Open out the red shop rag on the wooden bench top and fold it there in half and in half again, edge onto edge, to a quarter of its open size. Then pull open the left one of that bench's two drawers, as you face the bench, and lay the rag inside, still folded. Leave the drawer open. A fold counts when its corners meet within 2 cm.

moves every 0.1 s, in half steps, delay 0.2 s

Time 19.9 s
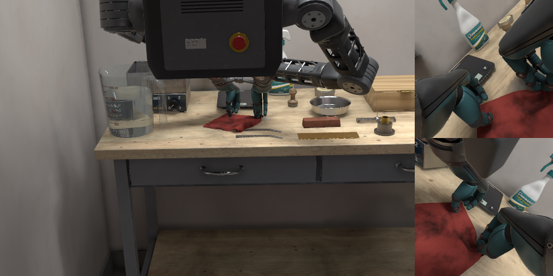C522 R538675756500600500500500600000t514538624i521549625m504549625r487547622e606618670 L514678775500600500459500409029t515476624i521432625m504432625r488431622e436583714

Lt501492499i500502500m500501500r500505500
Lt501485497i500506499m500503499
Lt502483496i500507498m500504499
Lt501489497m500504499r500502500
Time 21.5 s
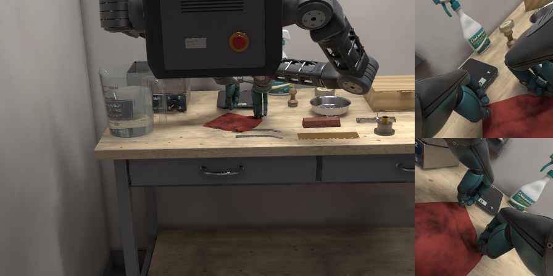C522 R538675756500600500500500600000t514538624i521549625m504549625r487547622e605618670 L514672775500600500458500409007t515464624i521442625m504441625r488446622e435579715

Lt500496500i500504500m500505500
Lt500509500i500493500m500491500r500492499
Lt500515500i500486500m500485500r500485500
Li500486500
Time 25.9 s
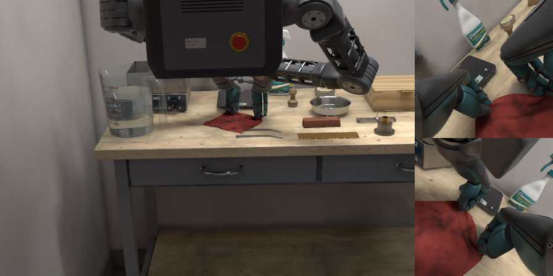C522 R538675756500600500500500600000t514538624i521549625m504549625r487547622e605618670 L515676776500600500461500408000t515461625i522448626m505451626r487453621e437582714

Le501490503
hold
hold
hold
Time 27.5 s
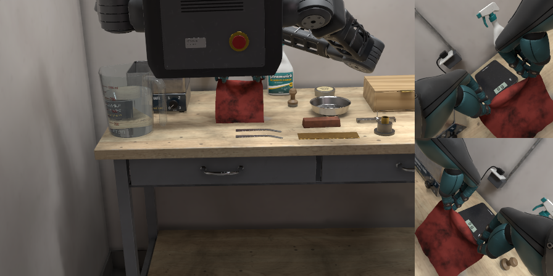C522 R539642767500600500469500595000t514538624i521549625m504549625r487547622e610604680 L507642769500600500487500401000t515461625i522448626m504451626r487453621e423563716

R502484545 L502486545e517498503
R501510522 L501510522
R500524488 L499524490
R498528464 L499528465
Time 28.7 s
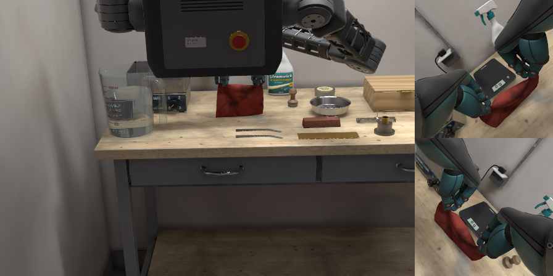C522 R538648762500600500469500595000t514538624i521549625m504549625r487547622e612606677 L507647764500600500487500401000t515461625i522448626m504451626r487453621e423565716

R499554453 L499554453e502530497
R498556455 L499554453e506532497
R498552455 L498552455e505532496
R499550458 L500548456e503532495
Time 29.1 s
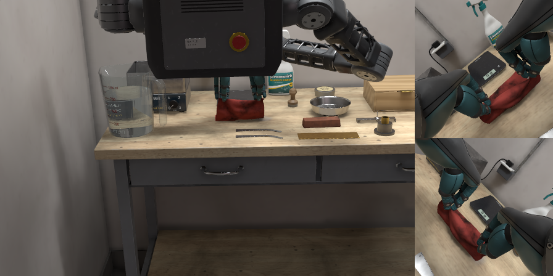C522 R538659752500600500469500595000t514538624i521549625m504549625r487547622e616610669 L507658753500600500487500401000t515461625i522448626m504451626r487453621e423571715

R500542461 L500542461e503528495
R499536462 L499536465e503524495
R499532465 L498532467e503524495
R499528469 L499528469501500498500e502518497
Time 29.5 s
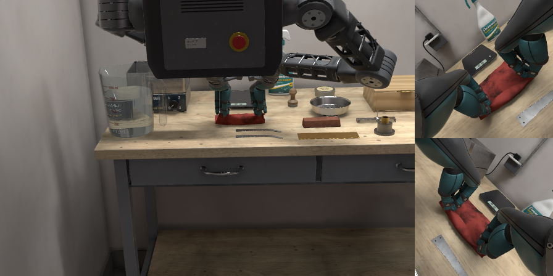C522 R538670742500600500469500595000t514538624i521549625m504549625r487547622e617613663 L507669744500600500487500401000t515461625i522448626m504451626r487453621e424578714

R499518481 L499518481
L500506493
hold
hold
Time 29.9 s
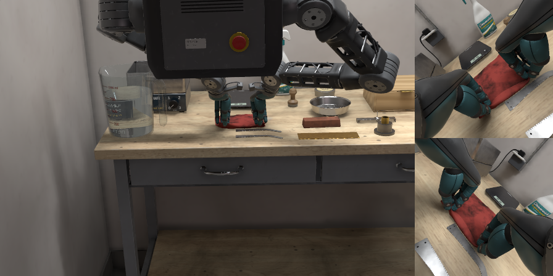C522 R538675736500600500469500595000t514538624i521549625m504549625r487547622e618614659 L507675738500600500487500401000t515461625i522448626m504451626r487453621e424582713

hold
hold
hold
hold
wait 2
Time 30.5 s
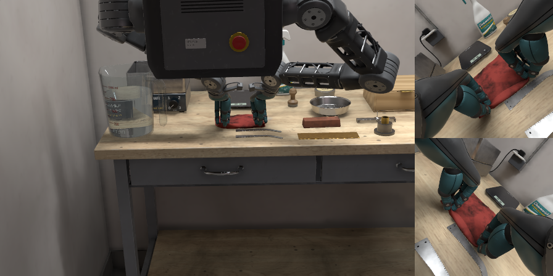C522 R538675736500600500469500595000t514538624i521549625m504549625r487547622e618614659 L507675738500600500487500401000t515461625i522448626m504451626r487453621e424582713

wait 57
R501482510500494500500 L501482510500494500500
R501464522500490500500 L500464521500490500500
R502454533500490500500 L501456531500490500500
R500458537500492500500 L499460534499492502500
R500466544500494500500 L499466541e503474506
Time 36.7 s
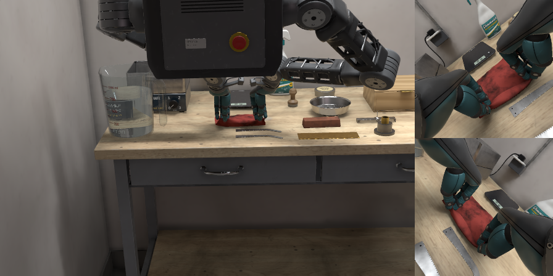C522 R538670739500600500464500593000t514538624i521549625m504549625r487547622e619613661 L507670741500600500491500400000t515461625i522448626m504451626r487453621e424580713

R500472551 L501472549500498500500e501474505
R499482557 L502482552e505488503
R501496558 L499496553e508496502
R501512554 L501512549e511502502
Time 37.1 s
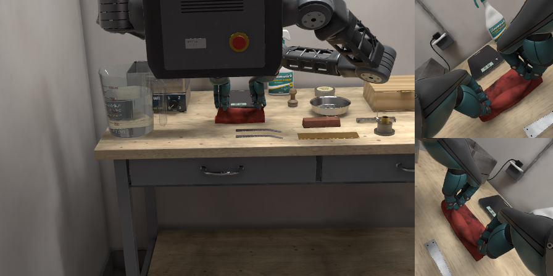C522 R538663749500600500461500592000t514538624i521549625m504549625r487547622e617610667 L507663750500600500494500400000t515461625i522448626m504451626r487453621e424575715

R500522551 L502522548e518512501
R501530547 L501532542e519518499
R501532542 L500534539e517518498
R500532532 L501532531
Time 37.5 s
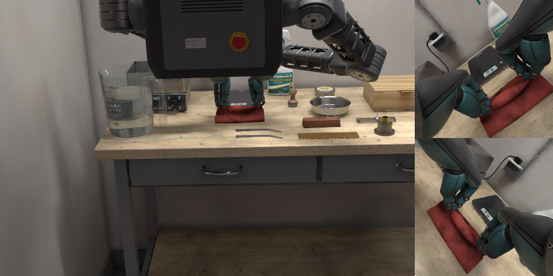C522 R538666761500600500461500592000t514538624i521549625m504549625r487547622e612610673 L507666761500600500494500400000t515461625i522448626m504451626r487453621e427576715

R499532525 L501530522
R500530521 L501530519
R502526517 L500526516
R501514510 L499516509
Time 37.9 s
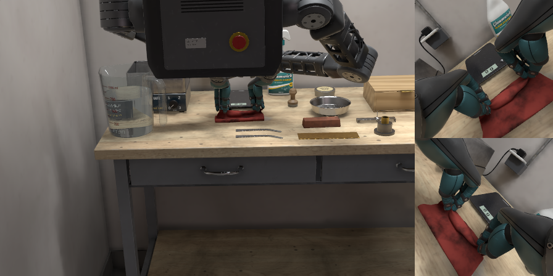C522 R538673768500600500461500592000t514538624i521549625m504549625r487547622e606612677 L507672767500600500494500400000t515461625i522448626m504451626r487453621e430580715

hold
R500500500
hold
R500500500
hold
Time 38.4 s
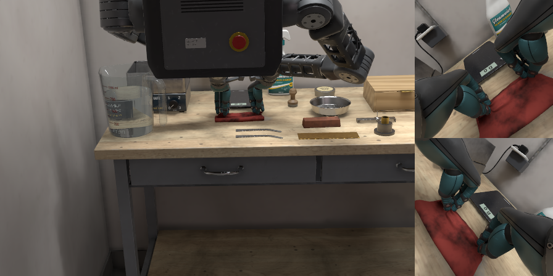C522 R538676770500600500461500592000t514538624i521549625m504549625r487547622e604612678 L507675769500600500494500400000t515461625i522448626m504451626r487453621e432582714

hold
R498500499
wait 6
L500498496
L501498494
L501500494
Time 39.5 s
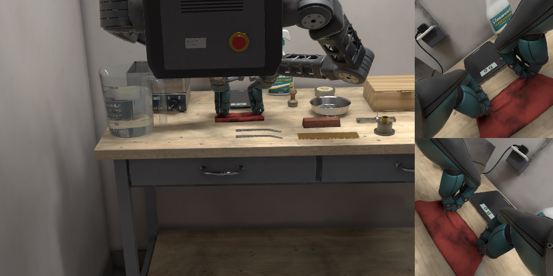C522 R538676769500600500461500592000t514538624i521549625m504549625r487547622e604613678 L507675769500600500494500400000t515461625i522448626m504451626r487453621e432582714

L500502493
hold
L499502497
hold
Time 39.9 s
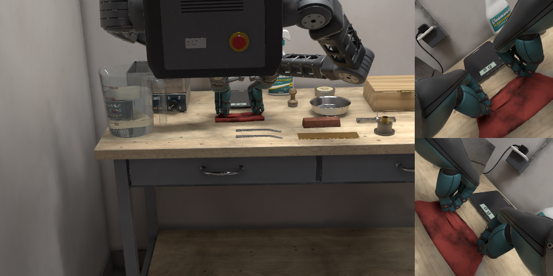C522 R538676769500600500461500592000t514538624i521549625m504549625r487547622e604613678 L507675767500600500494500400000t515461625i522448626m504451626r487453621e432582714

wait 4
Rt501506498i499499500m500503500r499505500 Lt501492497i498504499m500500499r500495501
Rt501495500i500511501m500513501r500511500 Lt500506499i499491500m500487500r499485501
Rt501487500i500519501m500520501r500520501 Lt500516499i499482500m500481500r498474502
Rt501484500i500520500m500517500r500519500 Lt500519499i500480499m500477500r500480500
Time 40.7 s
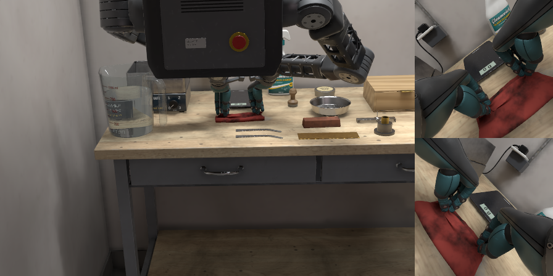C522 R538676769500600500461500592000t514538624i521550625m504551625r487549622e604613678 L507675767500600500494500400000t515461625i522448626m504450626r487451622e431583714

Rt500488500i500514499r500513499 Lt500514500m500486499r501488499
Rt500495500i500506499r500507499 Lm500494499
hold
Rm500501500
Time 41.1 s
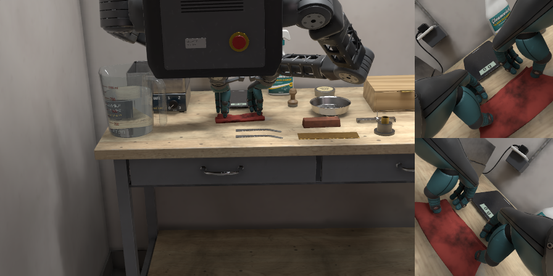C522 R538676769500600500461500592031t515524624i521570625m504569625r487569622e604613678 L507675767500600500494500400035t515478624i521428625m504427625r487428622e432583714

hold
R500496500 L500498500i500501500
R500476500 L500478500
R500452500 L500456500e487468506
R498448499500492500500 L498440499e486458508
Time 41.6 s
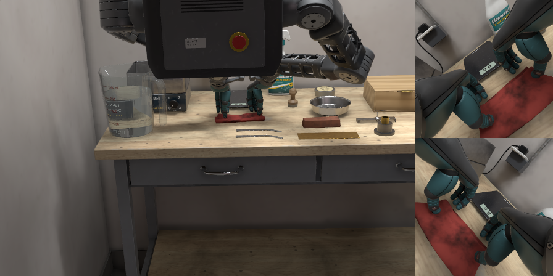C522 R538675769500600500461500592033t515523624i521571625m504570625r487571622e604613678 L507675767500600500494500400036t515479624i521428625m504427625r487428621e431583714

R493458496500484500500 L494434494
R489472491500474500500 L490428485500504500500
R484480488500466500500 L484422479
R484484488500464500500 L484418477499504502500e462446498
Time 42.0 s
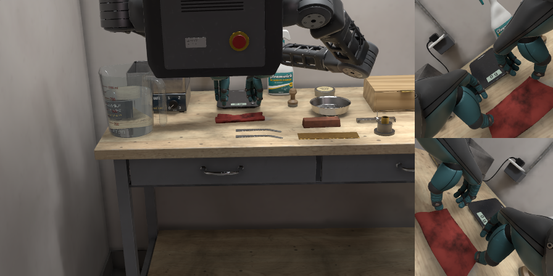C522 R537665769500600500454500589033t515523624i521571625m504570625r487571622e607609679 L506662766500600500494500400036t515479624i521428625m504427625r487428621e428575715

R484484488500464500500 L484416477499506502500e461442496
R484486488500462500500 L484416477e458450492
R484484488499462502500e500480516 L482418476498504499500e462454490
R484484488497464501500 L485418475497506501500e461454487
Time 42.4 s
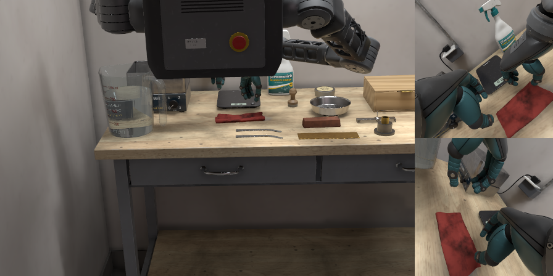C522 R533662766500600501432500573033t515523624i521571625m504570625r487571622e609606681 L503644761500600501490501400036t515479624i521428625m504427625r487428621e419564715

R484484491500466500500 L485420478e470456487
R488492493500476500500 L490452485500502500500e480472491
L497482494500502500500
hold
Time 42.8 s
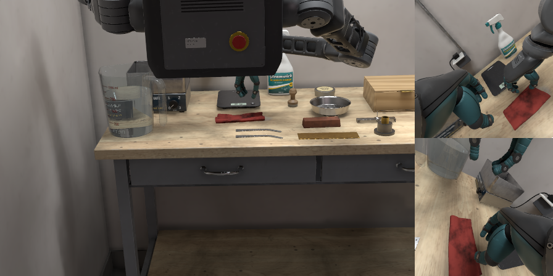C522 R530659764500600500415500553033t515523624i521571625m504570625r487571622e608603684 L500627756500600500487500401036t515479624i521428625m504427625r487428621e411555712

hold
hold
Le489532498
Re500496500 L500500500e484566495
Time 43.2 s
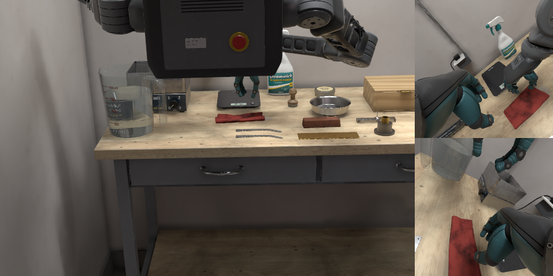C522 R530658764500600500414500551033t515523624i521571625m504570625r487571622e608602684 L500626755500600500486500401036t515479624i521428625m504427625r487428621e410553712

Le488582493
L500500500e492584491
Le494582487
Le502582485
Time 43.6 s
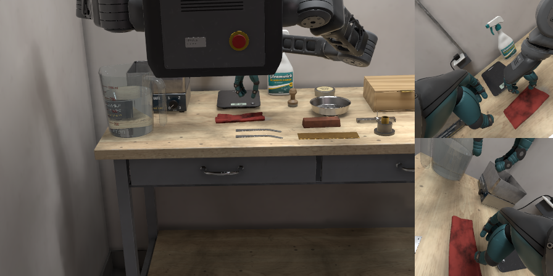C522 R530658764500600500414500551033t515523624i521571625m504570625r487571622e608602684 L500626755500600500486500401036t515479624i521428625m504427625r487428621e408564711

Le504580481
L500500500e509578480
Le514578476
L502500501e520578474
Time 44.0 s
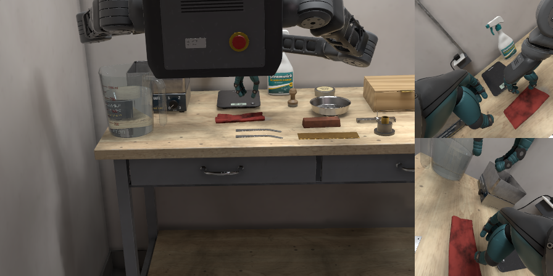C522 R530658764500600500414500551033t515523624i521571625m504570625r487571622e608602684 L500626755500600500486500401036t515479624i521428625m504427625r487428621e408582708

L502500501501498498500e526576471
Le530574469
Le535570467
L500500500e542570464
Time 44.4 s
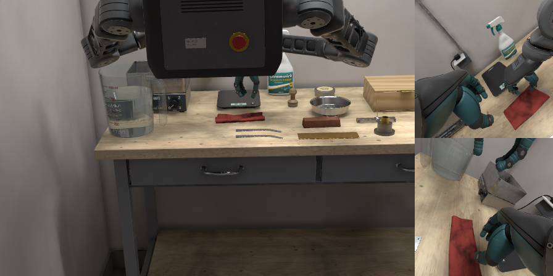C522 R530658764500600500414500551033t515523624i521571625m504570625r487571622e608602684 L500626755501600500487500401036t515479624i521428625m504427625r487428621e412599702

L499500502e548566461
Le552562458
Le556558459
Le562552457
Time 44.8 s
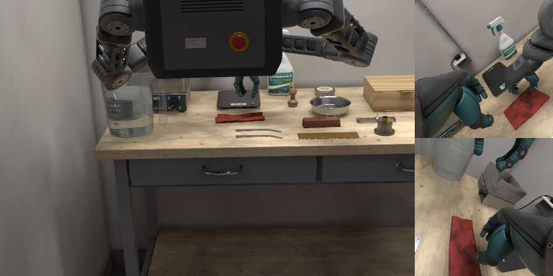C522 R530658764500600500414500551033t515523624i521571625m504570625r487571622e608602684 L500626755501600500487500401036t515479624i521428625m504427625r487428621e420614694

L498500499e566546455
Le562536457
hold
hold
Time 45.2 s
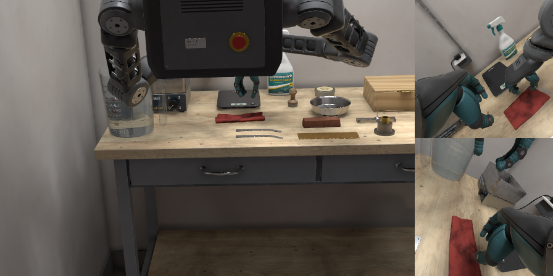C522 R530658764500600500414500551033t515523624i521571625m504570625r487571622e608602684 L500626755501600500486500401036t515479624i521428625m504427625r487428621e433625685

hold
hold
hold
R480510495500486500500t500502500r500499500 L494516471500498500500e474506489
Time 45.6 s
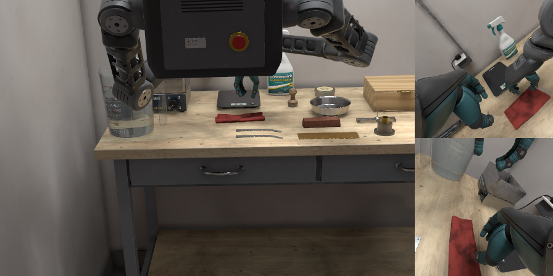C522 R530658764500600500414500551033t515523624i521571625m504570625r487571622e608602684 L499626755500600500486500401036t515479624i521428625m504427625r487428621e438628682

R457518491500472500500t500507499i500497500m500498500 L487530442500494500500e448510479
R444522488500466500500t500502500i500499500m500499500 L483538430497494501500e448514465
R449522491500466500500t500506499i500497500m500498500 L486540436498496499500e462518457
R456526495500470500500t500497500i500500501m501500500 L490546450498496499500
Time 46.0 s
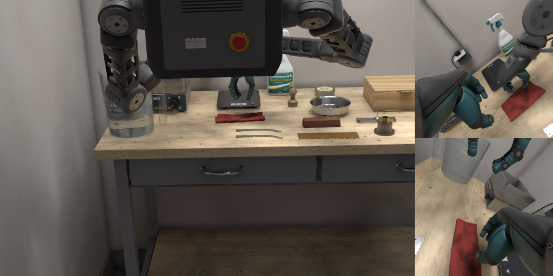C522 R524661763500600500408500539028t515527624i521569625m504570625r487570621e605603686 L498630747500600500489500401036t515479624i521428625m504427625r487428621e432629679

R454528496501474498500 L489552459500494500500
R454530496499476497500i500501500 L490552466
R457532498499478497500 L492556470500496500500
R459534499501480498500m499500500 L491556472500496500500
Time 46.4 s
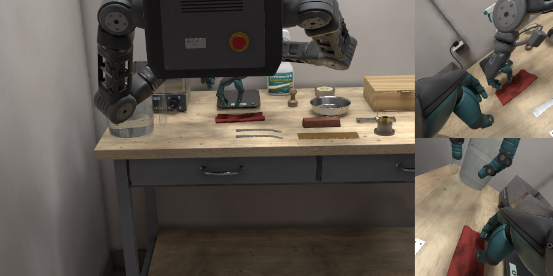C522 R513667761501600500402501518029t515525624i521569626m505569625r487570621e594605691 L495641737500600500493500400036t515479624i521428625m504427625r487428621e425633670

R462530498500480500500 L491552472499496502500
R476518498 L494532483
R493506500500496500500 L499510495500498500500
hold
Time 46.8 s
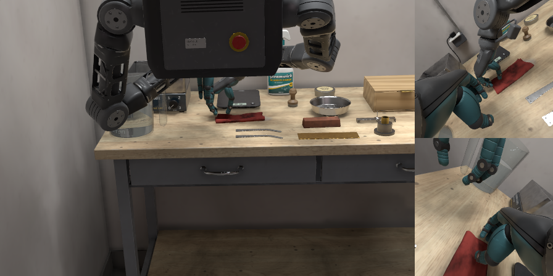C522 R505673761501600500400501503030t515524624i521569625m504569625r487570621e583607694 L493652730500600499495499400036t515479624i521428625m504427625r487428621e420635661

hold
R498512499
R500524500
R500526500
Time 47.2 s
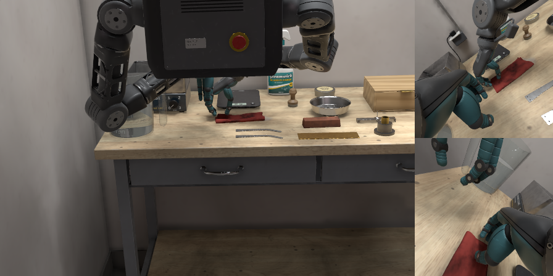C522 R505674761501600500400501503030t515524624i521569625m504569625r487570621e581607695 L493652730500600500496500400036t515479624i521428625m504427625r487428621e420636659

R498520499
R500512500
hold
Rt500503500i500498500r500494500 L500502500
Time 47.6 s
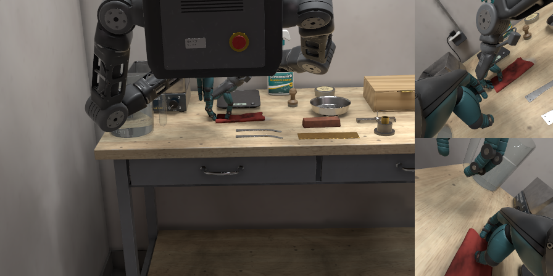C522 R505678761501600500400501502030t515524624i521569625m504568625r487570621e579608694 L493652730500600500496500400036t515479624i521428625m504427625r487428621e420636660

Rt500507499i500496499m500499500
Rt500510498i500494499m500498500
Rt500510498m500497500
Rt500508499i500496500r500498500
Rt500505499i500497499m500497500r500498500
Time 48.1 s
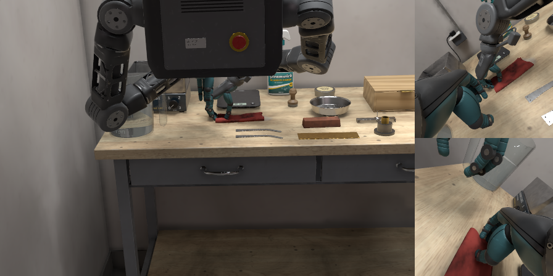C522 R505678761501600500400501502024t516528623i521566625m504568625r487564621e579608694 L493652730500600500496500400036t515479624i521428625m504427625r487428621e420636660

Rt500504499i500497499r500497500
Rt500504499i500496499m500497500r500497500
hold
hold
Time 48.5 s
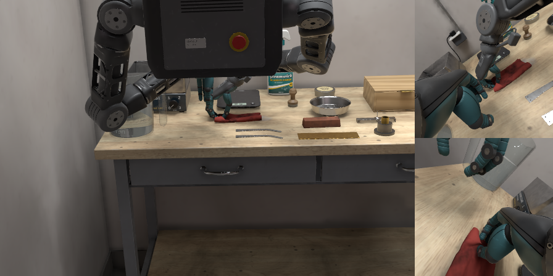C522 R504678761501600500400501502013t516536622i521562624m504564624r487562621e579609694 L493652730500600500496500400036t515479624i521428625m504427625r487428621e420636660

Rt500502500i500498500m500499500r500498500
Ri500498500m500499500
Rt500502500
Rt500502500i499497500m500498501r500499500
Rt500503499m500498500r500499500
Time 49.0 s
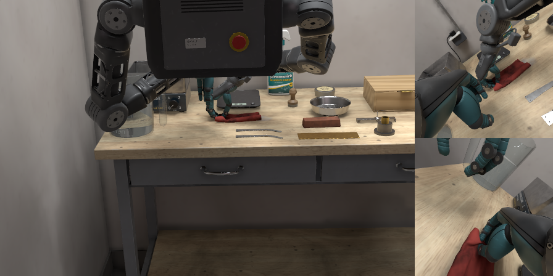C522 R504678761501600500400501502008t516538622i521560624m504561624r487559622e579609694 L493652730500600500496500400036t515479624i521428625m504427625r487428621e420636660

Ri500496499r500498500
Rt500503499m500498500
Rr500498500
Rt500502500
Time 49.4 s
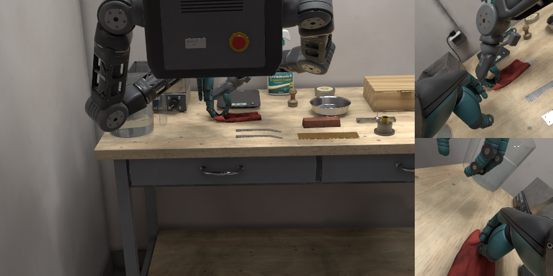C522 R505678761501600500400501502003t516540621i521557624m504559624r487557622e579609694 L493652730500600500496500400036t515479624i521428625m504427625r487428621e420636660

hold
Ri500498500
R504498498t500502500r500499500
R505486499500500500500m500499501
R509476501500500504500t500503499i499497499m500498500
R512470503500500507500r500499500
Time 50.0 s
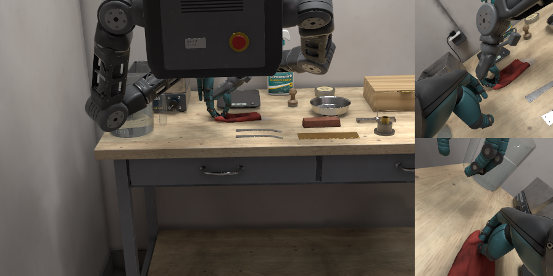C522 R505678761501600500400501502001t516541622i521556624m504558624r487556622e579609694 L493652730500600500496500400036t515479624i521428625m504427625r487428621e420636660

R516472500501498510500t500503499i500496499r500498500
R519472499499498513500
R514478499498498511500
R508488502t500504499m500499500
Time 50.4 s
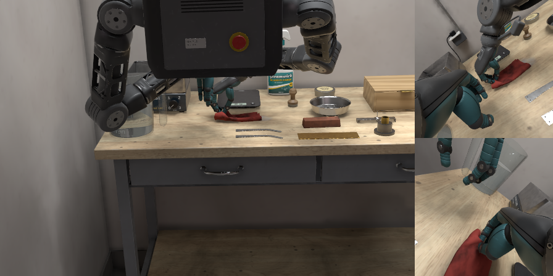C522 R507673761497600501400497502000t516541622i521556624m504557624r487554622e584608693 L493652730500600500496500400036t515479624i521428625m504427625r487428621e420636660

hold
Ri499497499
Ri499496499m500498499
hold
